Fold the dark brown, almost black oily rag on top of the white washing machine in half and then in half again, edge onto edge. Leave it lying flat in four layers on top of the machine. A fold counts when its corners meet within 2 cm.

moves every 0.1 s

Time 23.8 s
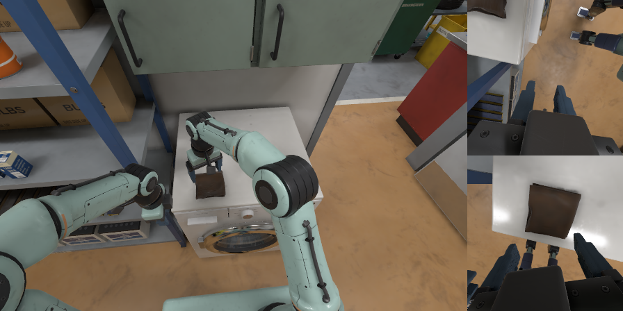C552 R474660352496600497586505551087e522582297 L444665313500600500514500401033e427565253

hold
R500499500
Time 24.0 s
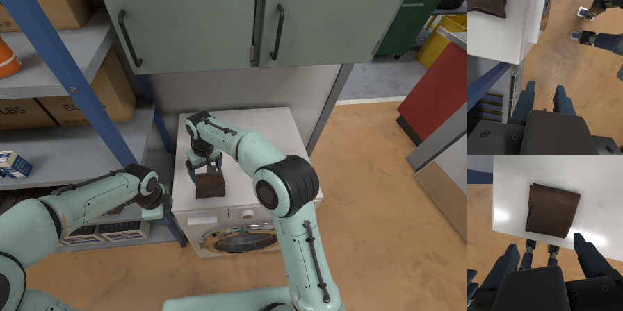C552 R474660352496600497586505551087e522582297 L444665313500600500514500401033e427565253

hold
hold
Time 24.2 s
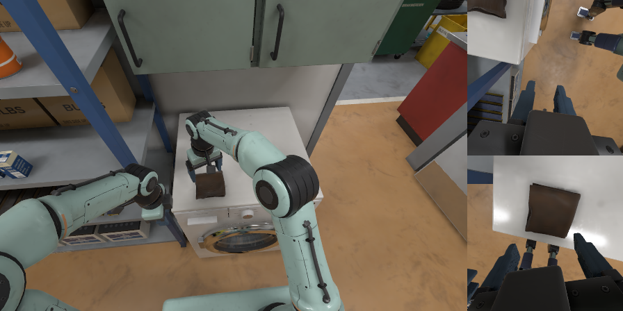C552 R474660352496600497586505551087e522582297 L444665313500600500514500401033e427565253

hold
hold
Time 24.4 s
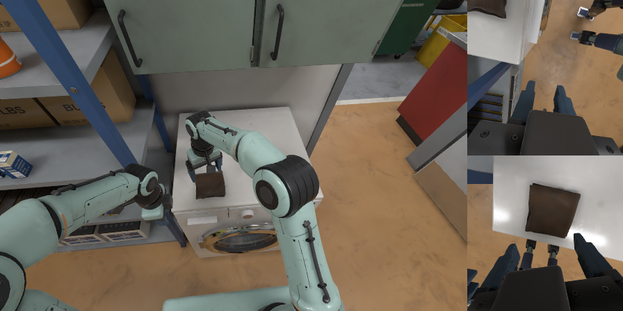C552 R474660352496600497586505551087e522582297 L444665313499600500514500401033e427565253

hold
hold
